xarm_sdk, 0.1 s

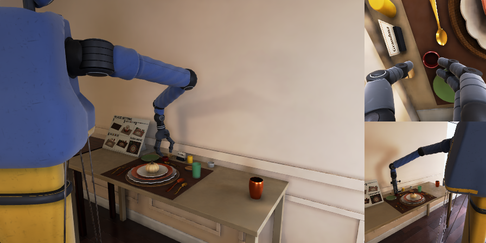R 820 -477 65, 2 -15 -99, -53 84 -14, 58, tips 0 -41 176, 15 40 178, -15 40 178. Base. Camera -981 -546 676, 98 -3 -21, -3 -100 0
arm.set_servo_cartesian([820.3, -476.9, 64.8, -171.7, -3.5, -148.1])
arm.set_gripper_position(324)
arm.move_thumb(0.0, -40.9, 176.3)
arm.move_index(15.2, 39.5, 177.9)
arm.move_middle(-15.2, 39.8, 177.9)
base.move(0.0, 0.0, 0.0)

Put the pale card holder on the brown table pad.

arm.set_servo_cartesian([824.5, -479.3, 66.0, -170.5, 0.6, -156.7])
arm.set_gripper_position(326)
arm.move_thumb(0.0, -41.1, 176.3)
arm.move_middle(-15.2, 40.1, 177.9)
